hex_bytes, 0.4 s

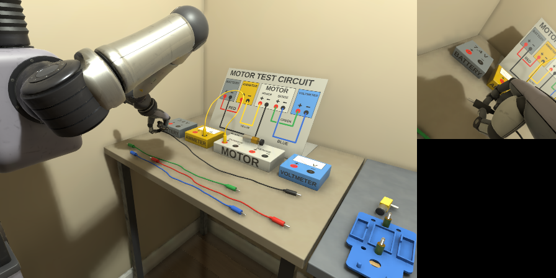R -178 336 837, -10 99 11, 71 -1 70, 2, tips 15 27 90, 15 47 92, 6 37 53, -8 34 49. Base. Camera 404, 1 39 92, 100 -1 0

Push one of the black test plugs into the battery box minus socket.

9897AC7397F24F9611FFF800800800800800800800800800800800800800800800
